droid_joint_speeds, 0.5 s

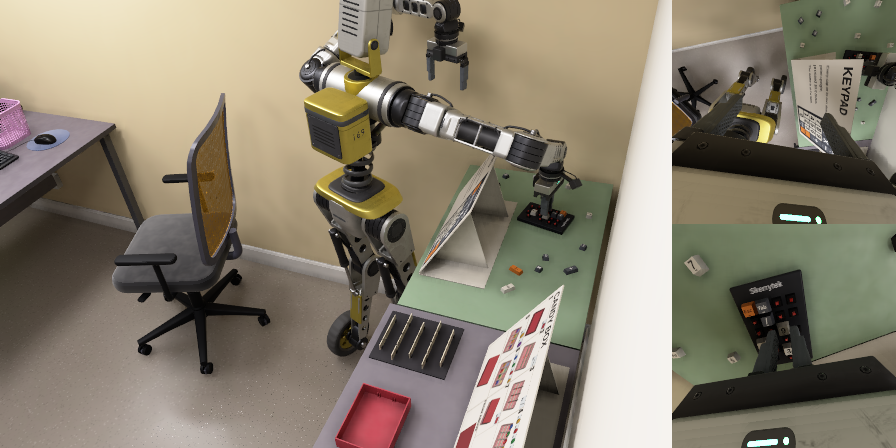R joints 55 83 -86 100 -100 61 -80, 338 -451 49, -1 0 -100, -99 -15 1, 18. L joints 125 -9 -82 86 125 -94 98, 260 -131 422, 0 0 -100, 0 -100 0, 110. Torso joints 477. Base. Camera -1010 -1199 1197, 47 64 -61, 74 -66 -12

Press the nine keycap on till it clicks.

[-0.04, -0.04, -0.02, -0.05, -0.01, -0.05, -0.01, 1.00, 0.00, 0.00, 0.00, 0.00, 0.00, 0.00, 0.00, 0.00, 0.000, 0.000, 0.000, 0.000]
